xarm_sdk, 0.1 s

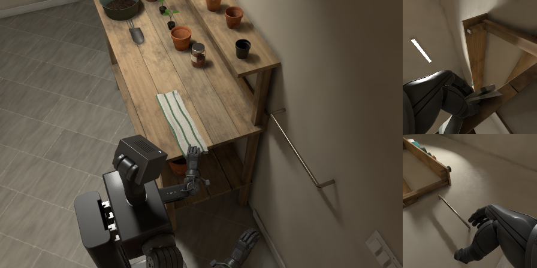R 418 -161 148, 84 34 -42, 28 39 87, 60, tips 12 3 104, 17 76 105, 3 76 105, -11 76 102, -23 74 92. L 409 392 9, 41 86 -31, -14 -28 -95, 11, tips 13 -25 105, 18 -47 106, 4 -49 105, -10 -49 102, -23 -75 92. Camera 22 -661 1623, 22 56 -80, 93 -36 0
right.set_servo_cartesian([418.2, -160.8, 147.7, 115.9, 13.6, 118.5])
right.set_gripper_position(631)
right.move_thumb(12.3, 3.4, 104.3)
right.move_index(17.2, 76.0, 104.9)
right.move_middle(3.5, 75.6, 105.5)
right.move_ring(-10.6, 76.1, 102.3)
right.move_little(-22.8, 74.2, 91.9)
left.set_servo_cartesian([408.9, 392.1, 9.2, -108.2, 0.4, -25.9])
left.set_gripper_position(113)
left.move_thumb(12.7, -24.8, 105.0)
left.move_index(18.0, -47.5, 105.7)
left.move_middle(3.7, -48.7, 105.3)
left.move_ring(-10.0, -49.4, 102.1)
left.move_little(-23.2, -75.1, 91.7)

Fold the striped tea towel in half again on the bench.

right.set_servo_cartesian([418.2, -161.0, 147.7, 115.9, 13.6, 118.5])
right.set_gripper_position(628)
right.move_thumb(12.6, 3.7, 104.6)
right.move_index(17.2, 75.3, 105.4)
right.move_middle(3.6, 75.0, 105.4)
right.move_ring(-10.6, 75.4, 102.3)
right.move_little(-23.5, 76.4, 91.2)
left.set_servo_cartesian([408.9, 392.3, 9.2, -108.2, 0.4, -25.9])
left.set_gripper_position(5)
left.move_thumb(12.7, -30.8, 105.0)
left.move_index(18.0, -41.5, 105.7)
left.move_middle(3.7, -43.7, 105.3)
left.move_ring(-10.0, -44.4, 102.1)
left.move_little(-23.4, -74.8, 91.3)
